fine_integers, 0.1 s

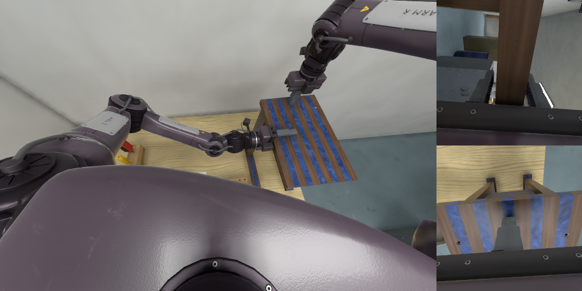R 591 -166 462, 0 0 -100, 36 -93 0, 0. L 441 -175 436, 36 -93 1, -1 1 100, 46. Base. Camera 118 14 911, 41 11 -90, 25 -97 0
59065,-16605,46172,30870,5799,-58,0,44077,-17470,43594,15408,2886,2939,4591,0,0,0

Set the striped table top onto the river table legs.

58898,-16602,46756,30880,5807,-32,12,43830,-17271,43458,15412,2890,2931,4591,-4,-3,-2
